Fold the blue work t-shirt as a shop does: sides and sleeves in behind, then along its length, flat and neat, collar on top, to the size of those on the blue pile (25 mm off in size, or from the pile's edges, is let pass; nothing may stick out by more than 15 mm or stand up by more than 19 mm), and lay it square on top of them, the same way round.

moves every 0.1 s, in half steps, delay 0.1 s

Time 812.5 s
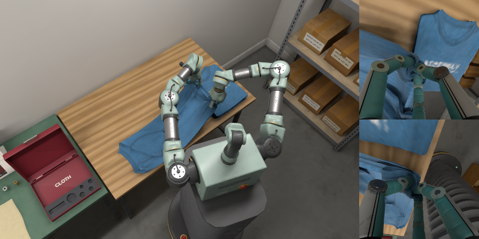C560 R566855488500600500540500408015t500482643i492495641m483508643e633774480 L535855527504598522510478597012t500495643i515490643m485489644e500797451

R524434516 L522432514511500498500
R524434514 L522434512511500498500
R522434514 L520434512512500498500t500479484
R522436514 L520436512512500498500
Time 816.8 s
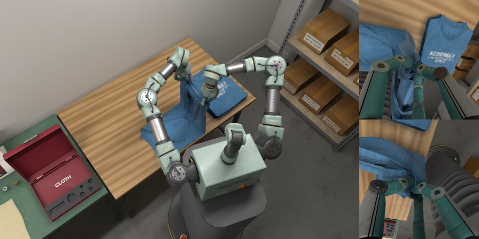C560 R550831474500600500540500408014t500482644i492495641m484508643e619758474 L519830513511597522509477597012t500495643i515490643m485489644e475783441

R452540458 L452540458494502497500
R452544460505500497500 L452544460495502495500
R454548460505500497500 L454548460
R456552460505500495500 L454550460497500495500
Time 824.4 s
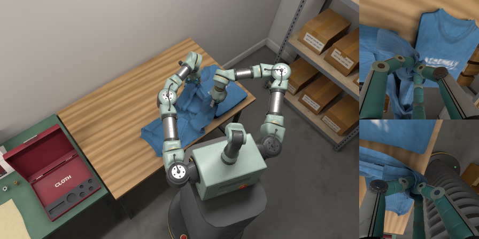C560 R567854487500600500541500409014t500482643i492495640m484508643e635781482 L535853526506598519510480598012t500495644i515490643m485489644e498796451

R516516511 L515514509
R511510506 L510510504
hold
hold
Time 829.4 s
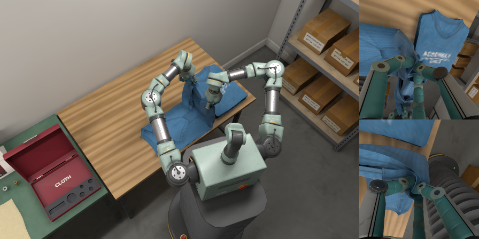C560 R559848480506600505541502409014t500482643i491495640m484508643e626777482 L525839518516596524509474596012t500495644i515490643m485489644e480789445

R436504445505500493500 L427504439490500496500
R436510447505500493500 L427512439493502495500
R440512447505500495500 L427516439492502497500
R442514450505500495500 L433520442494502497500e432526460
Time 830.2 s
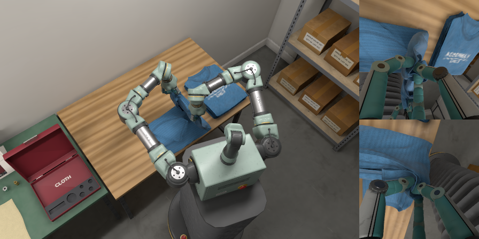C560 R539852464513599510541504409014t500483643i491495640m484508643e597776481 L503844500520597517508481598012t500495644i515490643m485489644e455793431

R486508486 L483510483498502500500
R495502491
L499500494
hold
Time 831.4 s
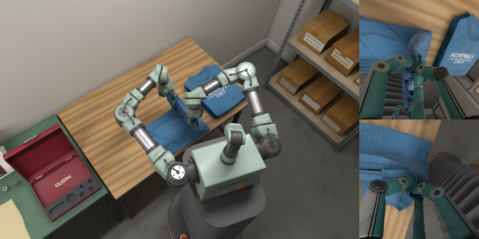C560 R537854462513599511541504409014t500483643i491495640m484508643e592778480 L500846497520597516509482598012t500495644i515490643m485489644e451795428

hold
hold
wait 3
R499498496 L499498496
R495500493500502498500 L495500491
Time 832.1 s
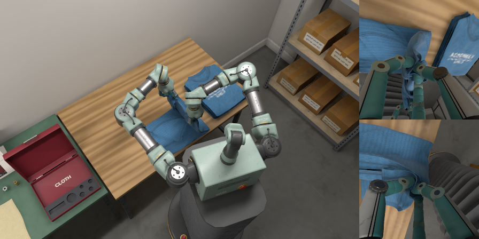C560 R537854462513599511541504409014t500483643i491495640m484508643e592778480 L500846497520597516509482598012t500495644i515490643m485489644e451795428

R488504488 L486506486
R481508481502500498500 L477512478502500498500
R470514473502500498500 L466518470
R463520467502500498500 L458524462503500496500
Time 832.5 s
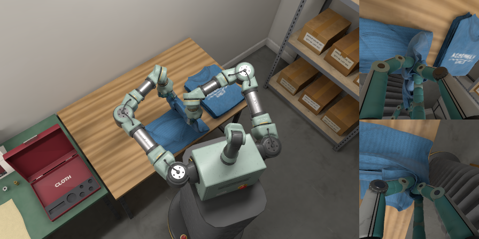C560 R535855461514598511541504409014t500483643i491495640m484508643e590778479 L498847496520597516509482598012t500495644i515490643m485489644e449796426

R456526462503500496500 L452532460
R456532460 L448540457503500496500
R454536460502500498500 L450546457
R458540461502500498500 L450548457503500496500
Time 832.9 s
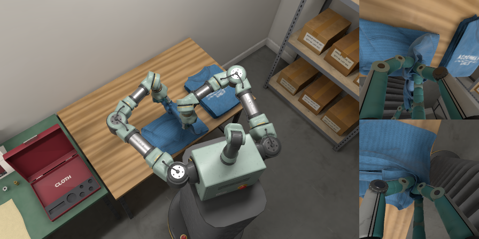C560 R528859455516598512541505409014t500483643i491495640m484508643e580781476 L491852490522596517509480598012t500495644i515490643m485489644e442800419

R458544462502500498500 L454552458
R462548463502500498500 L456556460503500496500
R461552465502500498500 L458562461
R465556466502500498500 L460566463503500496500
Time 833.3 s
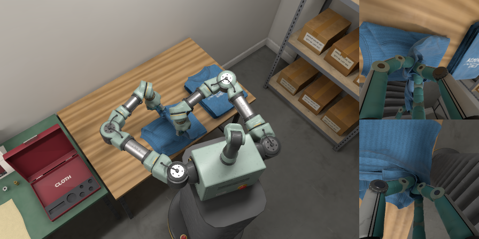C560 R521867449517598513541505409014t500483643i491495640m484508643e569787473 L482861483524595519508479597012t500495644i515490643m485489644e435806410

R467558468502500498500 L463568465
R470560471502500498500 L468568470
R472562475502500498500 L472572473502500498500
R475562478502500498500 L476574476
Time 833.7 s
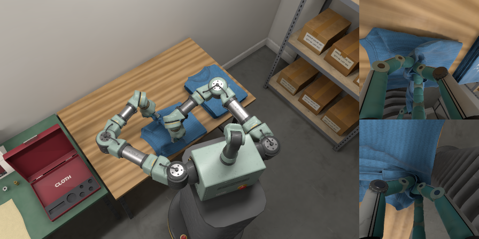C560 R515876444519597515541506409014t500483643i491495640m484508643e560794468 L476873477526595520508477597012t500495644i515490643m485489644e431813402

R479562480 L477574478
R483558481 L483570483
R486550486502500500500 L486562487
R492542488 L491550490502498498500
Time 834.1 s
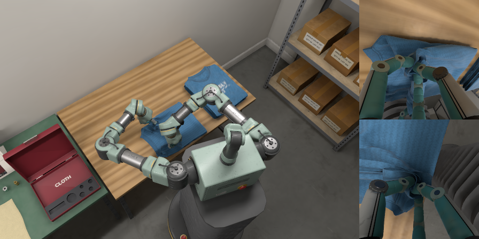C560 R511886441520597515541506409014t500483643i491495640m484508643e554802464 L472884474526594521508477597012t500495644i515490643m485489644e430819398

R495530493 L495534493
R499518496 L499522494
R501508496 L501510496
hold
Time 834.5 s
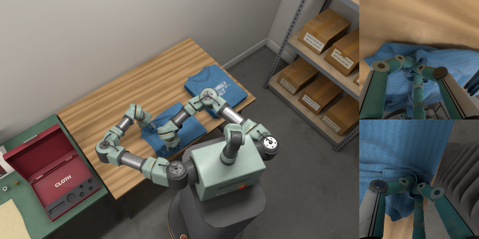C560 R509893439520597516541507409014t500483643i491495640m484508643e552807462 L470893473527594522507476597012t500495644i515490643m485489644e429823396

hold
R502498498
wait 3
Rt500520489i479488478m526486482 Lt500480484i475515482m527518480
Rt500510494i494497491m516492490 Lt500496493i485510490m517512489
Rt500492501i522513504m497503500 Lt500524502i504499500m497500499
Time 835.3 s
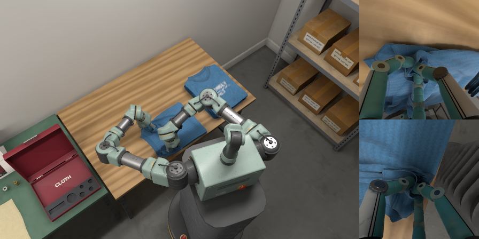C560 R509894439520597516541507409014t500483643i491495640m484508643e552807462 L470894473527594522507476597012t500495644i516490643m485489644e429823396

R500496498t500481503i538522506m484510503 L502496498500502502500t500540503i516491503m484492502
R500496498498500502500t500479504i537522507m481510504 Lt500538503i519487504m481488503
Rt500486502i529517504m484508503 L502496498497500504500t500524501i515490503
Ri513508501m494503501 L502496498t500508500i506496501m493496501
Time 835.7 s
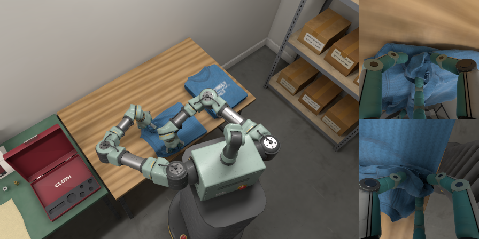C560 R509894439520597516541506409050t500464647i525514646m470518647e552807462 L470894473526594521508476597052t500534646i530483646m471483646e430823396

R504496499500500502500t500499500i505503500 L502494498497500504500
R504496499499500504500
R502494498497500504500t500501500 L502494498497500504500
R502492500497500506500 L502492498497500504500
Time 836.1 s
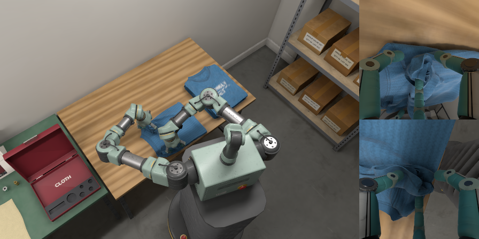C560 R509894439518597515541506409061t500461647i533519646m467519647e553807463 L470893473525595520508477597060t500538646i533481647m467481646e430823397

R504488501495502505500 L504488499495498505500
R504482501497502508500 L504482499493496507500
R504478501495504507500 L506476501490496511500
R504474501494506509500 L508474501490494512500
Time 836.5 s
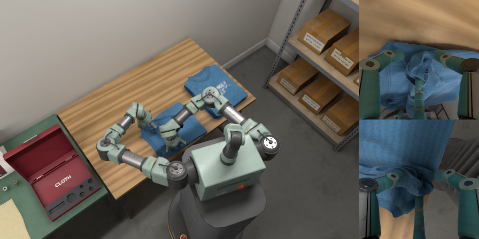C560 R509892439516598513540505409060t500462647i533519646m467519647e555807465 L470892472522596517507481598060t500538646i533481647m467481646e430821398

R506472503492508511500 L508472501488494512500
R506474503492508513500 L510474502487492514500
R507476505492508513500 L512474502486492514500
R509478510489512514500 L517476505485488518500
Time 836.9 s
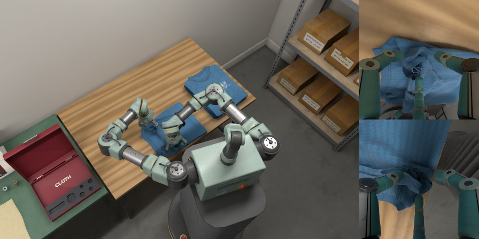C560 R509888440510599508536504407060t500462647i533519646m467519647e559806468 L471888473514598511505488599060t500538646i533481647m467481646e432818403

R510478514487514516500 L523476506483486519500
R511480516487516518500 L527478509482484521500
R513482518487516518500 L531482507482484521500
R513488518487516516500 L531488509485486520500
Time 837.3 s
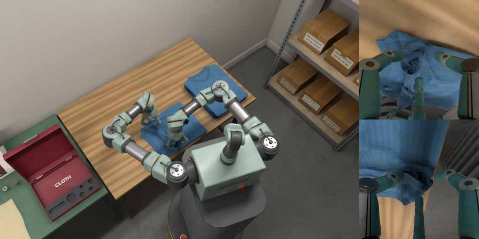C560 R510885442501600501529500404060t500462647i533519646m467519647e567806474 L473885474503600503498498600060t500538646i533481647m467481646e436813411

R513492518487514514500 L531492507487486518500
R513498518487512514500 L529496509489488516500
R513500518490512512500 L529498509489488516500
R515504517490510512500 L531502511489490514500
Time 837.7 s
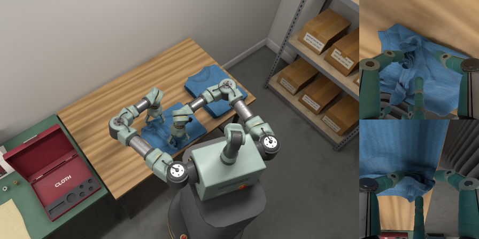C560 R511884445493600494521495402060t500462647i533519646m467519647e576810478 L478884475493600495490505599060t500538646i533481647m467481646e443810420

R513506516490510511500 L531504511492490513500
R512504512 L521504508494494509500
R507502505 L512502502
hold
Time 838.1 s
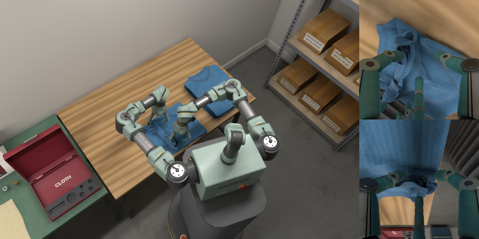C560 R513885448487599489516491402060t500462647i533519646m467519647e584814481 L482885477487599489484509598060t500538646i533481647m467481646e449809427

hold
hold
hold
Li518490501
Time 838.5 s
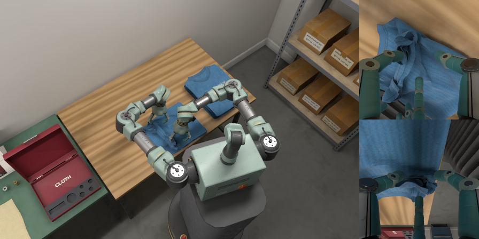C560 R513885447487599489516491402060t500462647i533519646m467519647e584814481 L482885477487599489484509598060t500538646i533481647m467481646e450809428

hold
Li518490500
Li518490497
Li515491497
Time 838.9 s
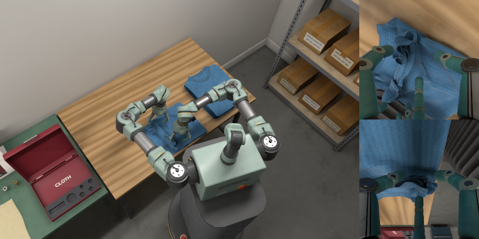C560 R513885448487599489516491402060t500462647i533519646m467519647e584814481 L482885477487599489484509598075t500538646i552470648m467481646e450809428

Li512493498
Li508495499
Li507496499
Li506496499
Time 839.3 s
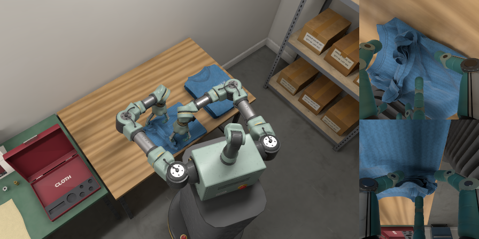C560 R513885448487599489516491402060t500462647i533519646m467519647e584814481 L482885477487599489484509598086t500538646i567462645m467481646e450809428

Li506496498
Li506496498
Li506497498
Li505497498
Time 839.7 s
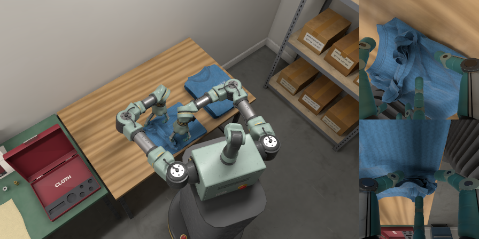C560 R513885448487599489516491402060t500462647i533519646m467519647e584814481 L482885477487599489484509598092t500538646i574457643m467481646e450809428

Li505497498
Rm483510500 Li504498498
Rm482510501
Rm482510500
Rm482510497
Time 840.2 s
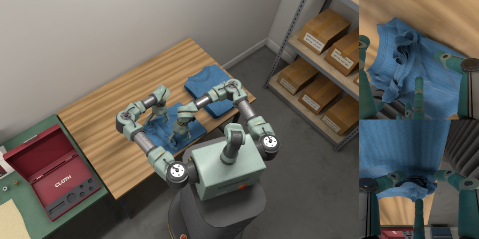C560 R513885448487599489516491402069t500462647i533519646m455526648e584814481 L482885477487599489484509598096t500538646i580454641m467481646e450809428

Rm484509497
Rm488507498
Rm492505499
Rm493504499
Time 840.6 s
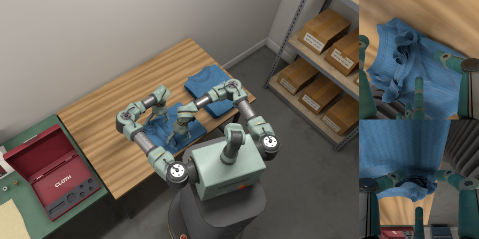C560 R513885448487599489516491402082t500462647i533519646m438536646e584814481 L482885477487599489484509598097t500538646i581454641m467481646e450809428

Rm494504499
Rm494504498
Rm494504498
Rm494503498
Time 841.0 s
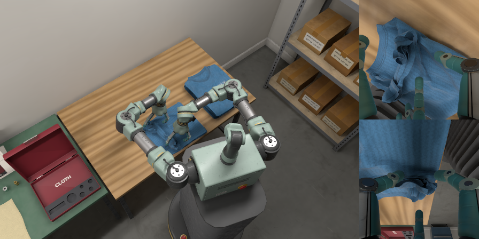C560 R513885448487599489516491402090t500462647i533519646m429541644e584814481 L482885477487599489484509598097t500538646i581454641m467481646e450809428

Rm495503498
Rm495503498
Rm495503498
R504500499 L504498499
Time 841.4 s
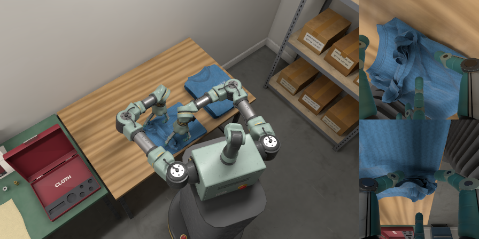C560 R513885448487599489516491402095t500462647i533519646m422545642e584814481 L482885477487599489484509598097t500538646i581454641m467481646e450809428

R504502501500500502500 L504500499498500502500
R508506503497500504500 L508504499497500504500
R509510506495500507500 L508510499495500507500
R511516506492500509500 L510514500494500509500
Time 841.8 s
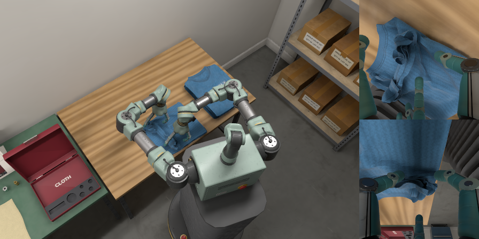C560 R513886448486598489516491402098t500462647i533519646m418547640e585815482 L482886477486598488484509598097t500538646i581454641m467481646e451810428

R511520506492500509500 L508516499492500509500
R506522503492500509500 L507518497492500509500
R502522500494500509500 L503520494492500509500
R495522495494500509500 L498520489494500509500
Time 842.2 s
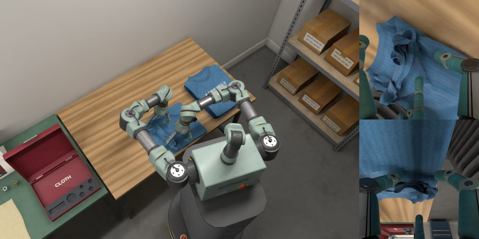C560 R514889449482597484517488402098t500462647i533519646m418547640e590819483 L483888477482597484484513598097t500538646i581454641m467481646e454810431

R489522490494500509500 L492520487494500509500
R486518486 L487516484
R482512485497500504500 L487512484497500504500
R481506483 L483506481
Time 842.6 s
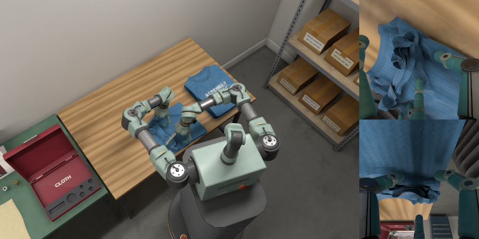C560 R513893448477595481517485403098t500462647i533519646m418547640e591824482 L482892475477595481483515597097t500538646i581454641m467481646e456812433

R479502482 L483504481
R479500480 L481500479
R479500478 L481500479
R479500478 L479500478
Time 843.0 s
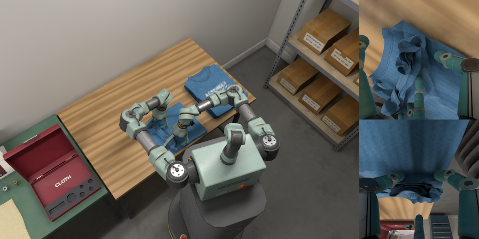C560 R509894445477595481518485403098t500462647i533519646m418547640e588826481 L479893473476595481483516597097t500538646i581454641m467481646e454812431

R479500478 L479500480
R479498480 L479498480
R479498480 L479498482
R479498480 L479498480
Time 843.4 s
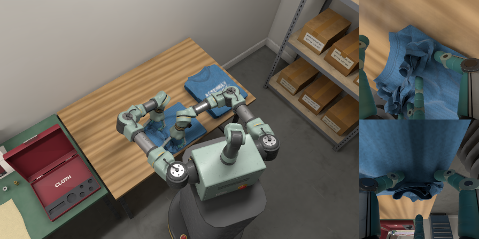C560 R505895442477595481518485403098t500462647i533519646m418547640e583827479 L475894469476595481483516597097t500538646i581454641m467481646e450812428

R479498480 L481498481
R479498478 L479498480
R479498478 L479498480
R477498478500500502500 L479498480
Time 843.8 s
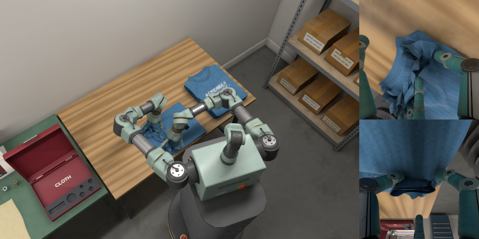C560 R501895439477595481517485403098t500462647i534519646m418547640e579827477 L471894466477595481483515597097t500538646i581454641m467481646e447812424

R477496480 L479498478
R475496478 L479496478
R475496478 L477496478
R476496476 L477496478
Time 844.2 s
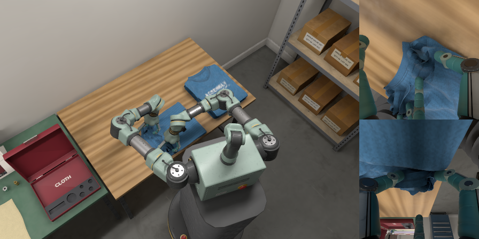C560 R497894435476595480518484403098t500462647i534519646m418547640e575828475 L468894463476595481483515597097t500538646i581454641m467481646e444812421

R475496478 L477498478
R475496478 L477498478
R474496475 L477496480
R474496475 L475494480
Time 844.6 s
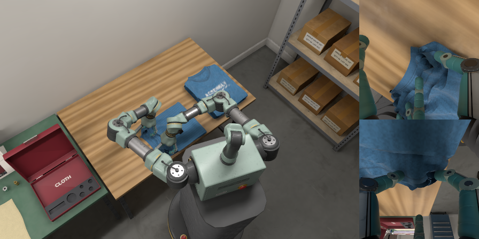C560 R493894432476595481518484403098t500462647i533519646m418547640e570828472 L463894460477595481483516597097t500538646i581454641m467481646e441811417

R472494473 L477494480
R473494477 L477494478
R475492478 L479492478
R479490480 L479490480
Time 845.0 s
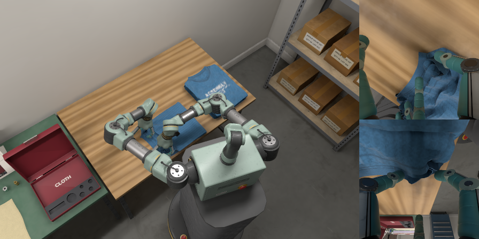C560 R488894428476595481518484403098t500462647i533519646m418547640e565828469 L459894456477595481483516597097t500538646i581454641m467481646e438810413

R481486481 L483486483
R485478483 L484478485
R486472486 L486472486
R490468488 L490468488
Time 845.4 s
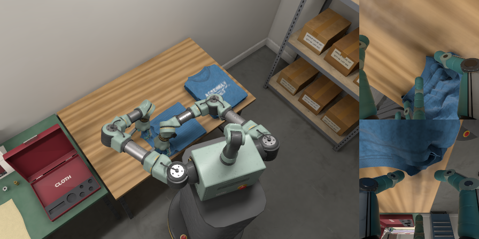C560 R484892425476595480518484403098t500462647i533519646m418547640e561827467 L456892454477595481483515597097t500538646i581454641m467481646e435809410

R493470491 L493472491
R497478493 L497476493
R499484496 L499482496
hold
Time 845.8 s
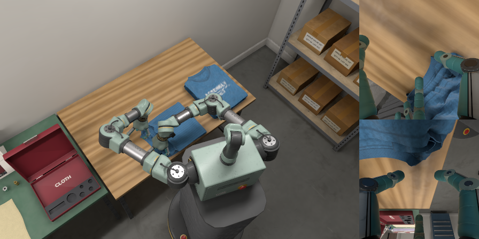C560 R482888423476595481517485403098t500462647i533519646m418547640e559824466 L454888452477595481483515597097t500538646i581454641m467481646e434806407

hold
hold
hold
R508496501500502500500t500490500i508505500m518490506 L506496503500502500500t500510500i482510506m492495500
R513494504500504498500m521488506 L513494508500504500500i479512506
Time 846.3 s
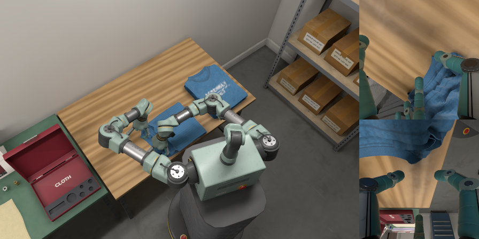C560 R482887423476595481517485403098t500462647i533519646m418547640e559824466 L453887452477595481483516597097t500538646i581454641m467481646e433805407

R525490510499508496500t500492500m518489504 L523490518500508498500i482510504m493496500
R534488518499512494500m513492501 L534488528499512496500i487507501
R548486526499518492500m511493500 L546484540499518492500i489506500
R559484534500524490500m511494500 L557484550500524490500i489506500
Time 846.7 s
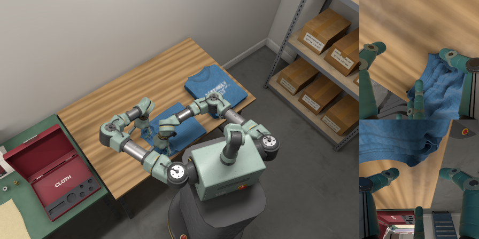C560 R485886425477595481514484402093t500453647i541524646m440534646e561823467 L456886454477595481487516598092t500548646i559466646m459476646e435805410

R570482540500530488500m511494500 L567482560500530488500i489506500
R580482546498534488500m511494500 L576482565500532488500i495503500
R583484548498534488500t500505499i494496499m505497500 L581482570500534488500t500494499i495503500m507504499
R585488549498536488500t500499500i501500500m502499500 L581484570500536488500t500500501m499500500
